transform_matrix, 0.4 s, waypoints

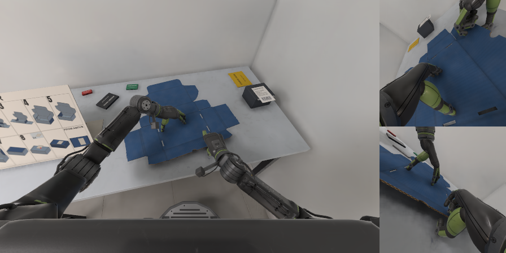R 412 -74 819, 41 12 -91, 87 25 42, 21, tips 17 22 106, 17 72 107, 6 44 75, -9 40 66, -21 39 59. L 517 82 815, 2 -2 -100, -42 91 -2, 96, tips 15 12 123, 21 -106 124, 4 -105 125, -13 -107 122, -28 -105 102. Base. Head 0 55. Camera 91 0 1418, 57 0 -82, 0 -100 0
right matrix: -0.280 0.870 0.405 0.412 0.960 0.254 0.117 -0.074 -0.001 0.422 -0.907 0.819; gripper: 0.021; thumb: 0.017 0.022 0.106; index: 0.017 0.072 0.107; middle: 0.006 0.044 0.075; ring: -0.009 0.040 0.066; little: -0.021 0.039 0.059
left matrix: -0.907 -0.421 0.017 0.517 -0.422 0.907 -0.020 0.082 -0.007 -0.025 -1.000 0.815; gripper: 0.096; thumb: 0.015 0.012 0.123; index: 0.021 -0.106 0.124; middle: 0.004 -0.105 0.125; ring: -0.013 -0.107 0.122; little: -0.028 -0.105 0.102
base: 0.000 0.000 0.000
head: 0.000 0.961

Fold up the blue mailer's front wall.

right matrix: -0.275 0.871 0.407 0.426 0.962 0.248 0.117 -0.068 0.001 0.423 -0.906 0.826; gripper: 0.020; thumb: 0.016 0.022 0.106; index: 0.017 0.073 0.108; ring: -0.010 0.040 0.066; little: -0.021 0.038 0.059
left matrix: -0.907 -0.421 0.002 0.515 -0.421 0.907 -0.004 0.083 0.000 -0.004 -1.000 0.808; thumb: 0.015 0.011 0.123; middle: 0.004 -0.106 0.126; ring: -0.013 -0.106 0.122
base: 0.000 -0.001 0.000
